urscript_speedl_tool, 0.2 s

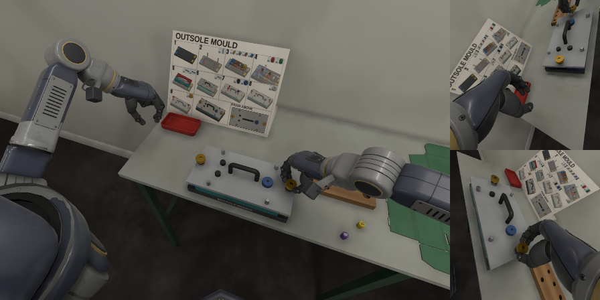R 179 515 312, -8 100 2, -42 -5 91, 22, tips 15 28 125, 24 64 125, 7 65 125, -10 43 56, -22 42 51. L -222 442 485, 0 100 0, -91 0 -42, 24, tips 15 -27 125, 23 -66 125, 7 -66 125, -10 -40 66, -21 -39 59. Base. Camera 605, 0 77 64, 100 0 0

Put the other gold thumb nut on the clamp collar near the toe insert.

speedl(in_tool([0.000, 0.002, 0.009, 0.00, 0.00, 0.00]), a=5) # right
rq_move(235) # right
set_thumb([0.000, 0.000, 0.000]) # right
set_index([0.000, 0.000, 0.000]) # right
set_middle([0.000, 0.000, 0.000]) # right
set_ring([0.000, 0.000, 0.000]) # right
set_little([0.000, 0.000, 0.000]) # right
speedl(in_tool([0.000, 0.000, 0.000, 0.00, 0.00, 0.00]), a=5) # left
rq_move(192) # left
set_thumb([0.000, 0.000, 0.000]) # left
set_index([0.000, 0.000, 0.000]) # left
set_middle([0.000, 0.000, 0.000]) # left
set_ring([0.000, 0.000, 0.000]) # left
set_little([0.000, 0.000, 0.000]) # left
set_base([0.000, 0.000, 0.00])
